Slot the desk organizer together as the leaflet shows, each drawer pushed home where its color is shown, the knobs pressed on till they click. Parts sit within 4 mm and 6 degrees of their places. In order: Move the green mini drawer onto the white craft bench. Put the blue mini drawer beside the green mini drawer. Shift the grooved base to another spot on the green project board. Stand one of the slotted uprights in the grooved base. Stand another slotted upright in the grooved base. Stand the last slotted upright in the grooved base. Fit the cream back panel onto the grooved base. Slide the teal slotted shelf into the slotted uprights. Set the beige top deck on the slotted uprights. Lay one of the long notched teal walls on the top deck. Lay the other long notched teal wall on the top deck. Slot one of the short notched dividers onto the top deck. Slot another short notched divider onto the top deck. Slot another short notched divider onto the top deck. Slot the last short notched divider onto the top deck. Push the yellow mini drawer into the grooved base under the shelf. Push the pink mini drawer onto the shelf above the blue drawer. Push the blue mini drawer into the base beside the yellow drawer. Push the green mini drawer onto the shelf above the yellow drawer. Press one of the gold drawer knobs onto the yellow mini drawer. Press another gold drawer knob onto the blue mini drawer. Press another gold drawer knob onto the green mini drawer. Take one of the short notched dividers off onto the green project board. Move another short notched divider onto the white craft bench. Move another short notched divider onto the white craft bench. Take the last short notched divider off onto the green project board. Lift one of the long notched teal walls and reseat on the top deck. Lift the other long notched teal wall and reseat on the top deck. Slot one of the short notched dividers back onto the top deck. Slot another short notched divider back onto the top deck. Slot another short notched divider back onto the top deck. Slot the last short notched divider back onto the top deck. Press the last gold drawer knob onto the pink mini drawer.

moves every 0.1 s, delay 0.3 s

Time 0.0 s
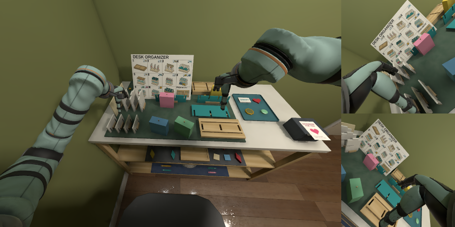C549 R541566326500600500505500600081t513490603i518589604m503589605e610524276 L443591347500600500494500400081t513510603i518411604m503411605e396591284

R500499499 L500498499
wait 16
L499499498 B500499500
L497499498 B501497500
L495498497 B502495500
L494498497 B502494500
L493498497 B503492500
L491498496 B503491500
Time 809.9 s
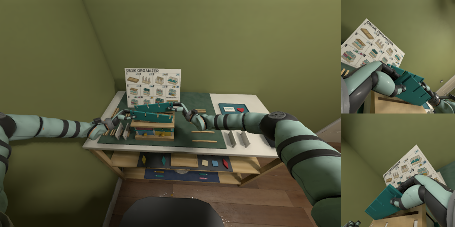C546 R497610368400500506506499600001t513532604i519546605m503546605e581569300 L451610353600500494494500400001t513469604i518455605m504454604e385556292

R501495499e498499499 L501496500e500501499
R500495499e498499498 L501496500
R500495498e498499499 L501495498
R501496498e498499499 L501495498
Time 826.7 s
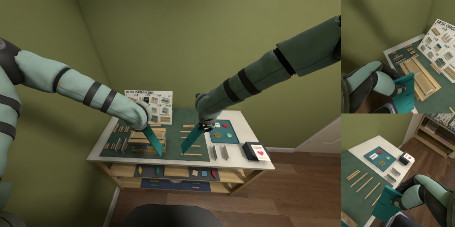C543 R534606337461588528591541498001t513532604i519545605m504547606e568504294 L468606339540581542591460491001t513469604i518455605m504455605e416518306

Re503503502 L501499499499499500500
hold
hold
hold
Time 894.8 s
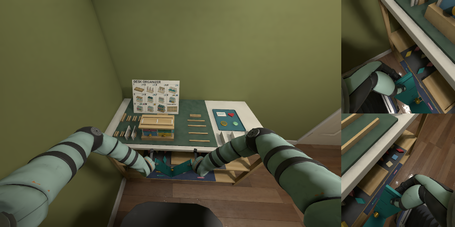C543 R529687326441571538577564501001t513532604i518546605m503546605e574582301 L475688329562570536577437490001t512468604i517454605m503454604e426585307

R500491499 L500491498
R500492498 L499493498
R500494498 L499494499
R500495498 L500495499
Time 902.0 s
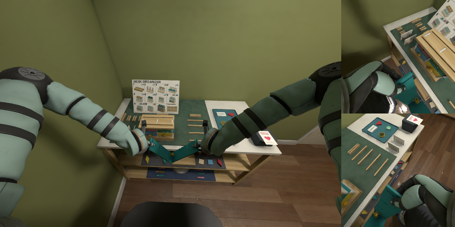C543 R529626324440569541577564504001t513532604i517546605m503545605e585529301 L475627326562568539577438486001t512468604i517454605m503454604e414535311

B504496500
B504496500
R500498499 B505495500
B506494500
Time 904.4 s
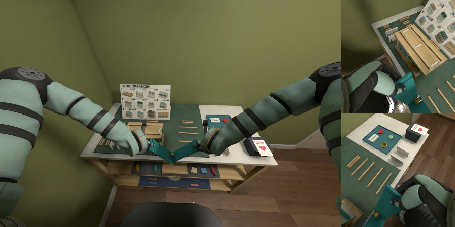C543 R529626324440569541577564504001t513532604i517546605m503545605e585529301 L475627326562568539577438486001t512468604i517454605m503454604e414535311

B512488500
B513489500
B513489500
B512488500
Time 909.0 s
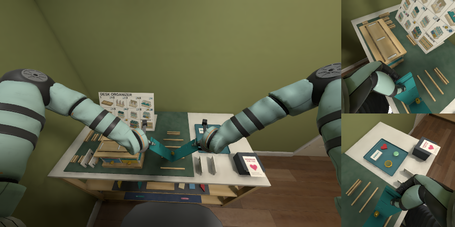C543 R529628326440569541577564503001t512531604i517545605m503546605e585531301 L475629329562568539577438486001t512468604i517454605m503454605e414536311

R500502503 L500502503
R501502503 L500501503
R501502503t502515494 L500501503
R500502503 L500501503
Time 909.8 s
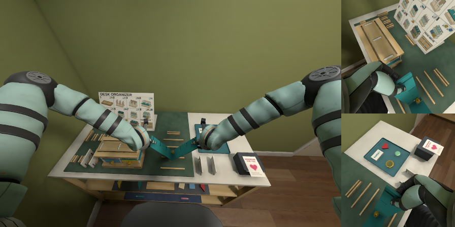C543 R529631330440569540577564503001t512532604i517545605m503546606e584532302 L475631333562569538577438487001t512468604i517454605m503454605e415538312

R499501503 L500501503
R500501503 L499502504
R500502504 L499502503499500500500
R500502504499500500500 L500502503
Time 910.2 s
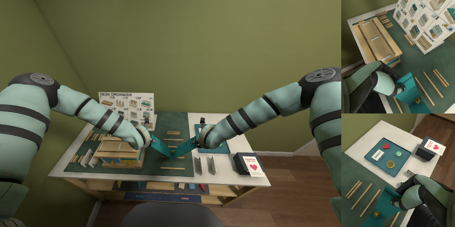C543 R529632332441570540577564503001t512532604i517545605m503546606e583534302 L476633335562569538577438487001t512468604i517454605m503454605e415539312

R500501503 L500501504
R501501503 L500501503
R501502503 L501502503
R501502503 L501502503
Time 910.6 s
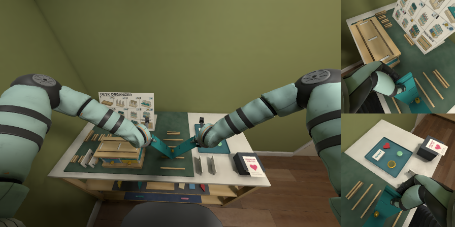C543 R529634334440570540577564502001t512532604i517545605m503546606e583534303 L476634337562569537577438487001t512468604i517454605m503454605e416540312

R500501503 L500501502
R500501503 L500501502
R500501502 L500501502
R500500502 L500500502
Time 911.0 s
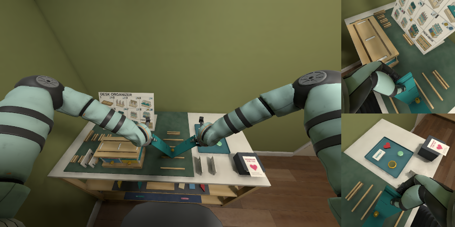C543 R529635336441570540577564502001t512532604i517545605m503546606e582535303 L476636339562569537577437488001t512468604i517454605m503454605e417541312

R500500501 L500500501
R500500500 L500500501
R500499500 Lt503485493m500506497
R500499500 L499499500
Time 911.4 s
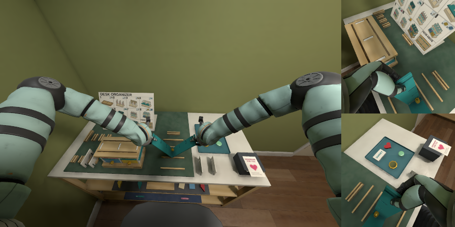C543 R530636338441570540577564502001t512532604i517545605m503546606e582536304 L476637340562569537577438487001t512468604i517454605m503454605e417542313

R500499500
R500499500
L500498499
hold
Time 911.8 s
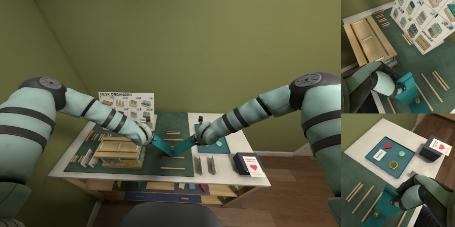C543 R530637338441570540577564502001t512532604i517545605m503546606e581537304 L476637341562569537577437487001t513468604i517454605m503454605e417542313

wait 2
R501499499 L500499499
R501500499 L499500499
R501500498 L498501499
R502500498 L496501499
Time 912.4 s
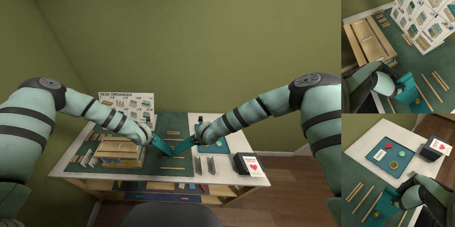C543 R530637339441570540577564502001t512532604i517545605m503546606e581537304 L476637341562569537577438487001t513468604i517454605m503454604e417542313

R503501498 L495500499
R503501498 L495500498
R503501499 L494501498
R502501499 L492501499
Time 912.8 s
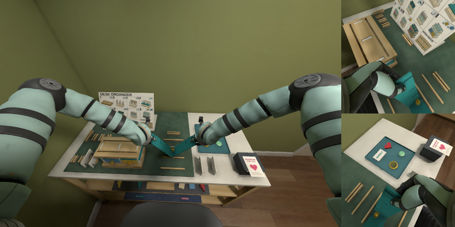C543 R530637339441570540577564502001t512532604i517545605m503546606e582537304 L475638341562569537577438488001t513468604i517454605m503454604e416543313

R503501499 L486500500
R503500498 L480500500t501485495
R502499498 L480499500
L485498499
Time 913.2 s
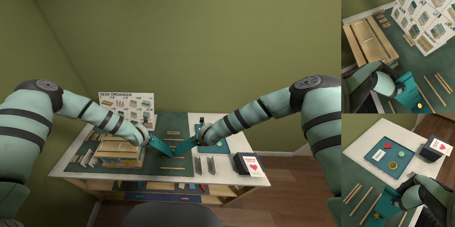C543 R531639339441570540577564502001t512532604i517545605m503546606e583538304 L472639341562569537577438487001t513468603i517454605m503454604e414543312

R500499499 L492498499499500500500
hold
L501499499
hold
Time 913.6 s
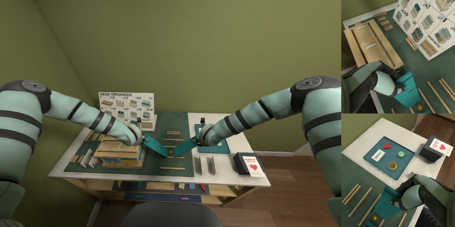C543 R532639338441570540577564502001t512532604i517545605m503546606e584539303 L464639342562569537577437487001t513468604i517454605m503454604e408542309

hold
hold
R500495499 L500495499
R500492499 L500492499
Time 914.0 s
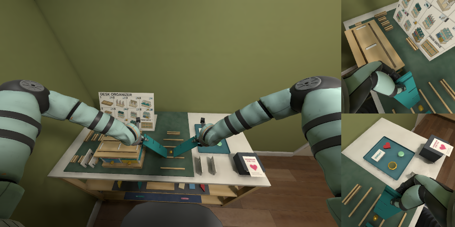C543 R532639338441570540577564502001t512532604i517545605m503546606e583539303 L464640342562569537577437488001t513468604i517454605m503454604e408542309

R500488498 L500489498
R500485498 L501485498
R501480498499500500500 L501479498
R501476497 L501476496501500501500
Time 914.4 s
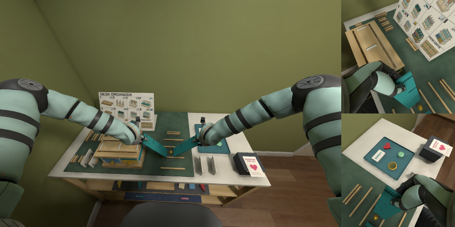C543 R532638338441570540577564502001t512532604i517545605m503546606e584537303 L464638342562569537577437488001t513468604i517454605m503454604e408541309

R500475494500500499500 L501475494
R500475492500500498500 L502475492500500501500
R501475491500499498500 L502475490500500502500
R502475490500499498500 L503476489501500502500
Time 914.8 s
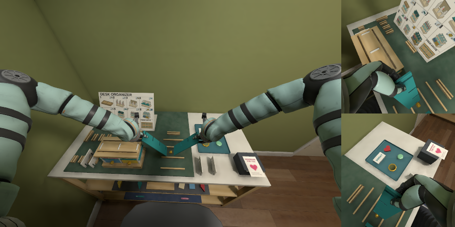C543 R533630338441570539577564501001t512532604i517545605m503546606e584530301 L464630341562569537577438488001t513468604i517454605m503454604e407534307

R503475489499500498500 L504476489501500502500
R502476489499500498500 L503475489501500503500
R502475490500500497500 L503475489
R501474490500499497500 L503475489500500502500
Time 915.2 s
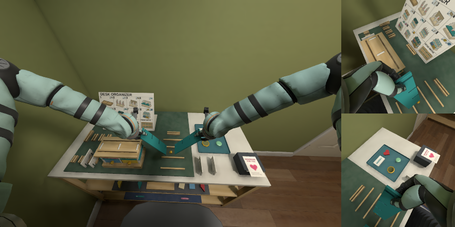C543 R533619335442572539579562502001t512532604i517545605m503546606e585521298 L465620338560571538579440487001t513468604i517454605m503454604e407526305

R501475489499499498500 L503474489500500503500
R502476489499500498500 L502474489
R503476490500500497500 L502475489501500502500
R503477490e508490488 L502477489501500502500
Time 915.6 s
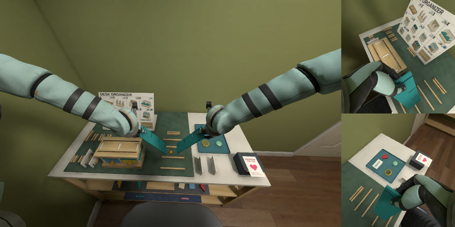C543 R534609330445574538581558502001t512532604i517545605m503546606e585511293 L466609333557572539581443487001t513468604i517454605m503454604e407517302

R502480492500500498500e513497491 L503481491500500502500
R501483494e508497493 L503485494500501502500
R501488495499500499500e503496494 L502489496e499496496
R500493497t503514495m501494497 L501493497e499499498
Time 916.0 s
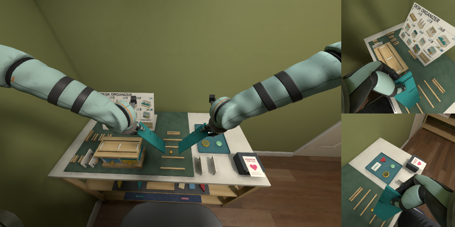C543 R535599326448576538583556502001t512532604i517545605m503546606e587504287 L466599329555574540583446486001t513468604i517454605m503454604e408508297

R499496498 L500496498e500500499
Le501500500
hold
hold
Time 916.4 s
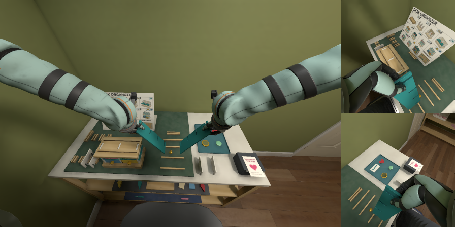C543 R535594324449578537584554501001t512532604i517545605m503546606e589503284 L467595327554575539584447485001t513468604i517454605m503454604e408506295

hold
B496506500
B488518501
L496498496501500500500t500485494 B480529502
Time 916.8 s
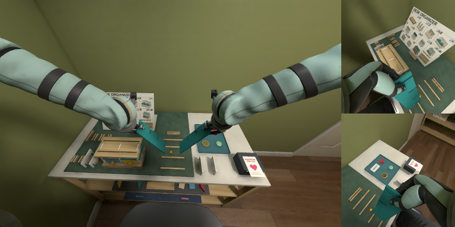C543 R535594324449578537584554501001t513532604i517545605m503545605e589502284 L467594327554575539584447485001t513468604i517454605m503454604e408505295

B473538502
B469545502
B467547502
B468545502
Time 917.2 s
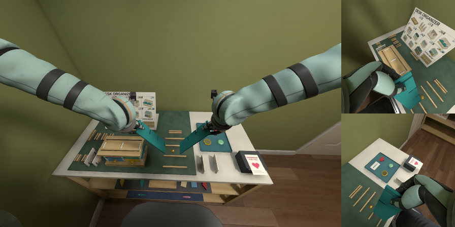C543 R534594323448577537583555501001t513532604i517545605m503545605e585502282 L465594326553575539584448485001t513468604i517454605m503454604e404505292

R505501502500500500500 B472540502
B478532502
B486520501
B494508501
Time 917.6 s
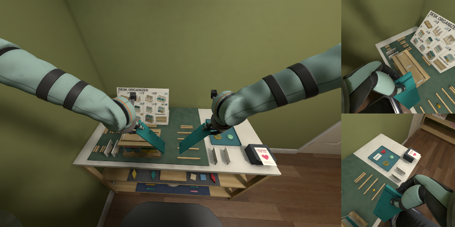C543 R536593324450578537584554502001t513532604i517545605m503545605e591502285 L468594327554574540584447485001t512468604i517454605m503454604e411505296

L505499503
hold
hold
hold
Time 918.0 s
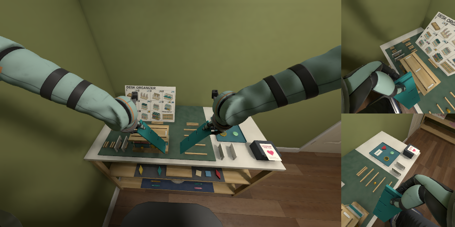C543 R537594325450578538584553502001t513532604i517545605m503545605e592503285 L468594328554574540584447485001t512468604i517454605m503454604e412505297

Rt501514495
hold
hold
hold
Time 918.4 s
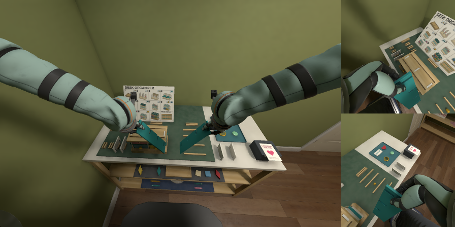C543 R535594324449578537584554502001t513532604i517545605m503545605e587502283 L466594327553575539584448485001t512468604i517454605m503454604e407505294

hold
hold
R500499500502499501500
R499500502503498501500
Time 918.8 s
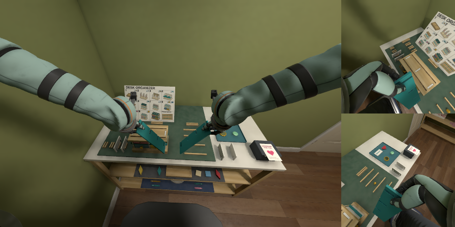C543 R535594324450578537584554502001t513532604i517545605m503545605e589502285 L467594327554574540584448485001t512468604i517454605m503454604e409505295

R499500503504497501500
R499501505505497502500 L499498500
R499502507506496502500
R500502509507495502500 L501499501501500499500
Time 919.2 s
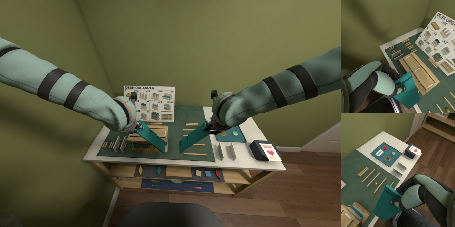C543 R535594325448577538584554504001t513532604i517545605m503545605e589503284 L467594327554575540584448485001t512468604i517454605m503454604e408505295

R500502509507495503500 L501499501
R500502508507496503500 L500498500
R500502507507496503500 L500498500500501500500
R499502507507495502500
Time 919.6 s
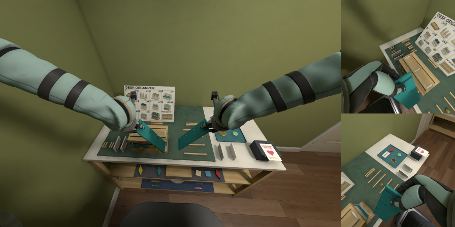C543 R535595329444572541582556514001t513532604i517545605m503545605e592506285 L467594328554574540584447485001t512468604i517454605m503454604e408506295

R499502508507495502500 L499498499
R499502509507496503500 L499498500501500499500
R498502509507496503500 L499499500
R497502508507495503500 L499499500
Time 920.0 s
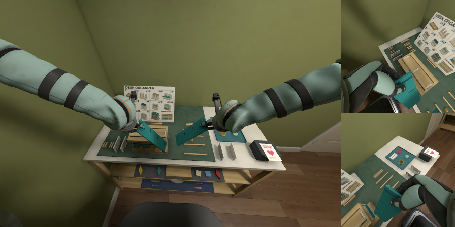C543 R534597333438565544578557526001t513532604i517545605m503545605e595511286 L467594328555574540583447484001t512468604i517454605m503454604e408506295

R496502507507495502500 L499498501501501500500
R496502507507495502500 L500498501501501499500
R495501507507495503500 L499498501
R494501507507495503500 L499499501501500499500
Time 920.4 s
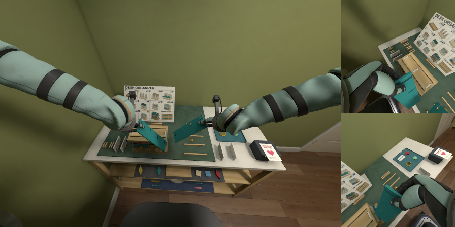C543 R533598337433558546574556537001t513532604i517545605m503545605e598516287 L467594329555573540583447483001t512468604i517454605m503454604e407506295

R494502507507496503500 L499499501
R493502508507496503500 L499498501501501499500
R493501508507495502500 L499498501
R493501508506495502500 L499498501
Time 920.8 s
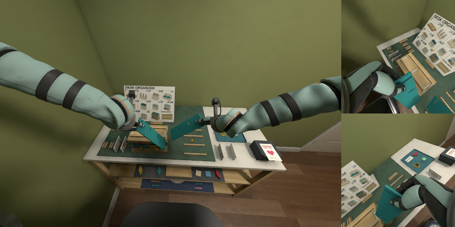C543 R531599341428551546569554548001t513532604i517545605m503545605e600522289 L466594330556572540582446482001t512468604i517454605m503454604e406507295

R493502507506495503500 L500498502501501499500
R493502507507495503500 L500499502
R492501508507495503500 L499499501501501499500
R491501508507495503500 L499499501502501499500
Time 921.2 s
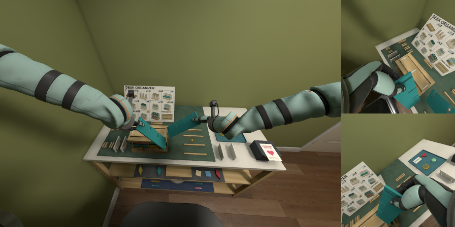C543 R528601345423545545564551558001t513532604i517545605m503545605e601528291 L466594331557571540581445481001t512468604i517454605m503454604e405507294

R490501507507495502500 L499499501
R490501507507495502500 L499499502501501499500
R490502506507495503500 L499499502501501499500
R490501507506495503500 L499498501502501499500
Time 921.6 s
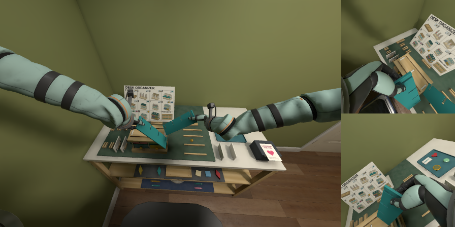C543 R524602349418537543557547568001t513532604i517545605m503545605e602534292 L466594332559570541580444478001t512468604i517454605m503454604e403508294

R490501507506495502500 L499498501502501498500
R489500506507495503500 L499499502502501498500
R488500506507495503500 L499500502502501499500
R488501507507495503500 L499500502502501499500t501485494i499509496
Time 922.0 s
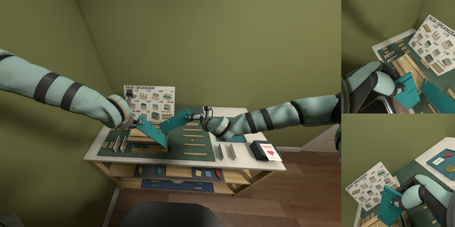C543 R520603353413530540550542576001t513532604i517545605m503545605e601541294 L466594334561568541579444476001t512468604i517454605m503454604e402509294

R489501508507495502500 L499499503502501498500
R488501507506495502500 L498500503502502498500
R488502507506495503500 L498500502502502498500
R487502507507495503500 L498500502503502498500
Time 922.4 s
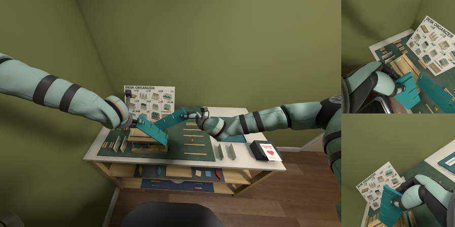C543 R514604357410523536542535584001t513532604i517545605m503545605e600548296 L466594335563566542578443473001t512468604i517454605m503454604e400511294

R487502506507495503500 L498500502503502498500
R487501507506495503500 L498501502503502498500
R487501507506495502500i500491496m500496498 L498501502504502498500
R488501506506495502500 L497501502504503498500
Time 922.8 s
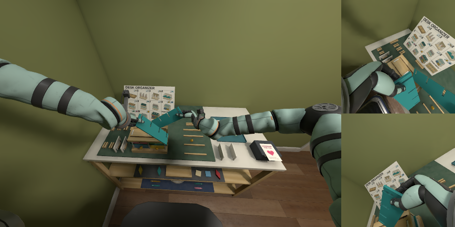C543 R509605360406517530534528590001t513532604i517545605m503545605e597555297 L465595337566562542575441469001t512468604i516454605m503454604e397514293

R488500505506495503500 L497502502504503498500
R493500502504497502500i499493497
R498499500
hold
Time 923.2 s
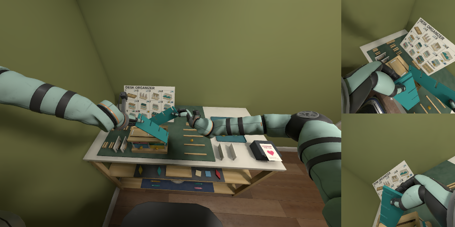C543 R503606364404512524526520595001t513532604i518545605m503545605e594563298 L464596339569558543572441464001t512468604i516454605m503454604e394517292

L501498499
hold
hold
R494500501503498501500 L498501501502502498500
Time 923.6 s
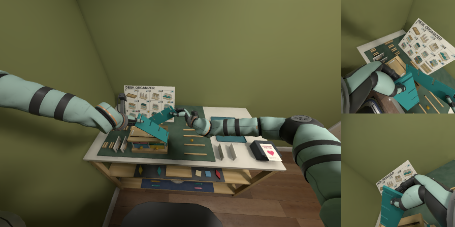C543 R501606365403510521523517596001t513532604i518545605m503545605e592566298 L464596339570556543571441461001t512468604i516454605m503454604e393518292

R488501503505496502500 L496503502505504497500
R486501504505496503500 L495504502506504497500
R487500505505496502500 L495504502506504497500
R490500504505496502500 L495504501506504497500
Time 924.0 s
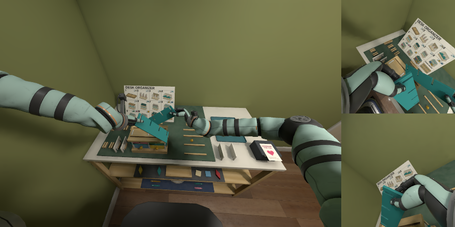C543 R500606365402509520522516596001t513532604i518545605m503545605e591568299 L463597340572555543570441460001t512468604i516454605m503454604e392519292

R492500503504497502500 L495504501506504497500
R492500502503497502500 L496504500507505496500
R493500501503497501500 L495504500507505496500
R494500500503498501500 L495504500506505497500
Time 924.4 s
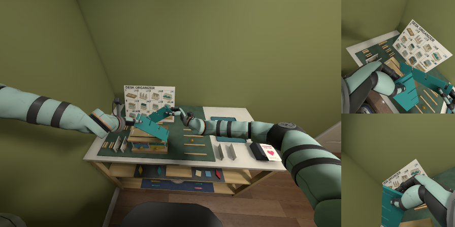C543 R494607368401505514515509599001t513532604i518545605m503545605e587575299 L462599341577548543564442450001t512468604i516454605m503454604e387525290

R495499500502499501500 L495504500507505497500
R496499500502499501500 L496504500507505497500
R497499500502499501500 L495504501506504498500
R497499500501499501500 L496504501507504498500
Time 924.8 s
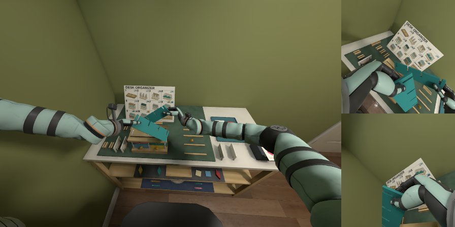C543 R491608369401503511511505599001t513532604i518545605m503545605e583578299 L460601342582541541558443441001t512468604i516454605m503454604e382531287

R498498500501499501500 L496504500507505497500
R499498500 L495504500506505497500
R499498499501499500500 L495504500506505497500
R499498498 L496503500507505497500
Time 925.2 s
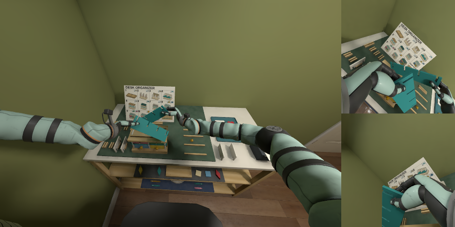C543 R489608370400501509509502600001t513532604i518545605m503545605e581579300 L457604343586533539551448431001t512468604i516454605m503454604e378537284

R499498499 L496503500507505498500
R499498499501500501500 L496503500507505498500
Ri499491496m501497499 L496502501507505498500
R500499499 L496502501507505498500
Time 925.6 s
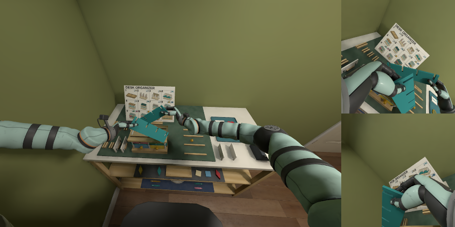C543 R488608370400501507507501600001t513532604i518545605m503545605e580579300 L455606343590525534542453422001t512468604i516454605m503454604e375543281

L497502500506505497500
L497501501506505497500
Ri498492497m500495498 L496501501507505498500
L497501502507505498500
